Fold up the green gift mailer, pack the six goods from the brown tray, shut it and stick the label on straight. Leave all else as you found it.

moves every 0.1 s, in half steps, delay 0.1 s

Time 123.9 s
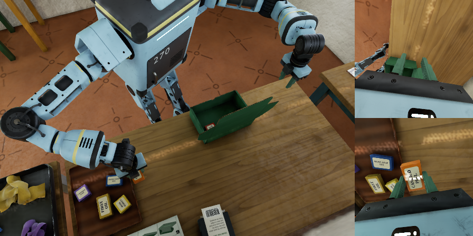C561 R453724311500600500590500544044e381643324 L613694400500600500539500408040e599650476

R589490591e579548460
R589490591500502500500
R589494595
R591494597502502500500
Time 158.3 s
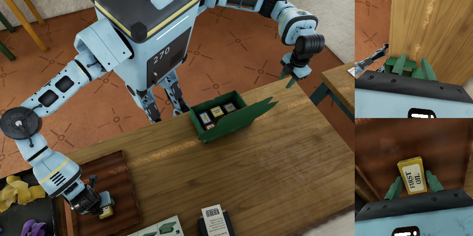C561 R415745279500600500594500535061e378642327 L613694400500600500539500408040e599650476

R502500500500498500479
hold
hold
hold
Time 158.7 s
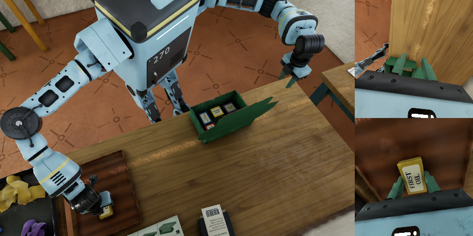C561 R415745279500600500593500536051e378642327 L613694400500600500540500408040e599650476

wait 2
R506446504
R518400515
R545414545
R574452574
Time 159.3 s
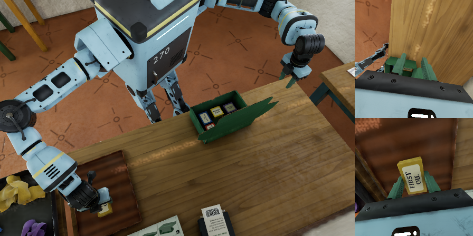C561 R418732281500600499593500535051e374637330 L613694400500600500539500408040e599650476

R591476587
R595486589
R591490589502498500500
R591488591
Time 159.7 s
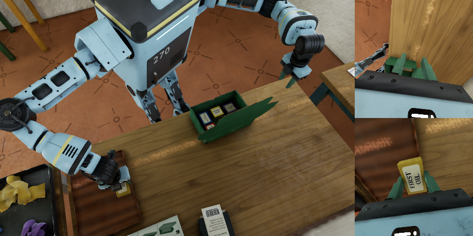C561 R438727301500600499593501536051e375637330 L613695400500600500540500408040e599650476

R591488591
R593488587
R595490587
R595492589e581558458
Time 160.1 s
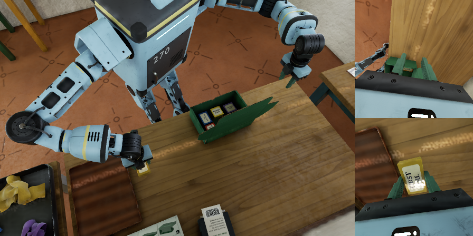C561 R458725320500600499593500536051e383645323 L613694400500600500539500408040e599650476

R593492589500498500500
R593488589
R593488591502498498500
R593488591
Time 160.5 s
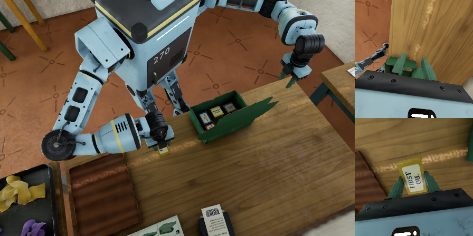C561 R479723340500600500593500537051e403659315 L613694400500600500540500408040e599650476

R596490583e640550494
R602492577e646540506
R612496561e643532518
R619498549500498500500e637524530
